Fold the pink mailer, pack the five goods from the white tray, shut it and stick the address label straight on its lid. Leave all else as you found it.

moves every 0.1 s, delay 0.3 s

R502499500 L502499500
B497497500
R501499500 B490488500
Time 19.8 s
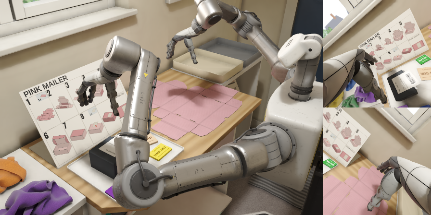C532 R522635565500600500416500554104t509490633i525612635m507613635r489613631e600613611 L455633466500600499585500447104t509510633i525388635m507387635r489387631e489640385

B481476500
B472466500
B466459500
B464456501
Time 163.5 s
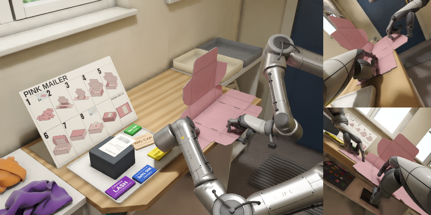C532 R575699518453582534434442548024t515522622i517578624m507547580r489543571e620621556 L529704507517592535461538416000t527415601i531381631m505457569r490460563e550678395

R497484503497500496500t500501500e511471499
R495481504497500495500 Lt500501502
R492480507496500495500t501504500
R490481510496500495500t501505499 Li498527506
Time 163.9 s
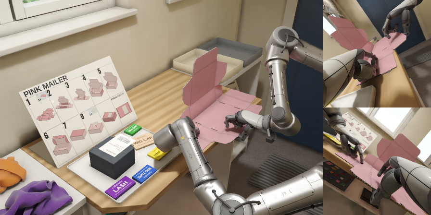C532 R573694519457585531432447550026t515520623i517578624m507547580r489543571e623611555 L529704507517592535461538416000t527415602i531381631m505457569r490460563e550678395

R488483512496500495500t501507499
R485485513496500495500t502508498
R484489514496500496500
R484492514496500496500t502508498 Li498526505
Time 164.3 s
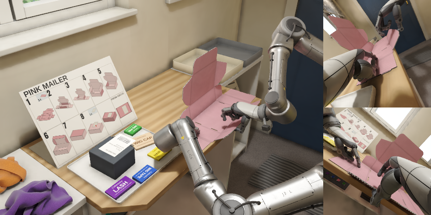C532 R570687522463589527428455553028t514519623i517578624m507547580r489543571e629604561 L529704507516592535461538416000t527415602i531381631m505457569r490460563e550678395

R484494514496499496500t502508499
R484497514497499496500
R484500514497500496500t502508499
R485503513497500497500
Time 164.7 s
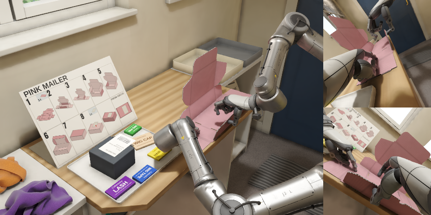C532 R563684527469593522425462555025t515521622i517578624m507547580r489543571e634603567 L529704507516592535461538416000t527415602i531381631m505457569r490460563e550678395

R487505512497500497500
R488506510498500498500
R490505508498500498500
R494505505
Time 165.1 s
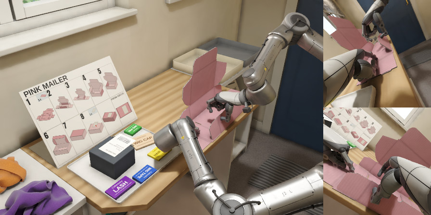C532 R557685532475595518423469556023t515524622i517578624m507547580r489543571e635605570 L529704507516592535461538416000t527415602i531382631m505457569r490460563e550678395

R496504504
Rt501503500 Li498526506
R499502501500500500500t501502500
R500501501t500502500
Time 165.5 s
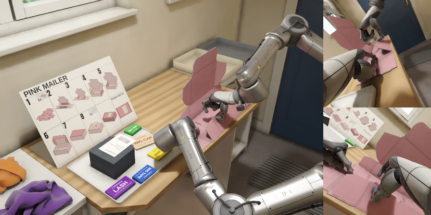C532 R554687534477596516423472557021t516526621i517578624m507547580r489543571e635607571 L529704507516592535461538416000t527415602i531382631m505457569r490460563e550678395

Rt500501500
hold
Rt500500501
Lt500500501
Rt500499501
R500502501
R498503501499500499500 Lt500501500
R496505502499499498500t500498501
R495506502499499498500
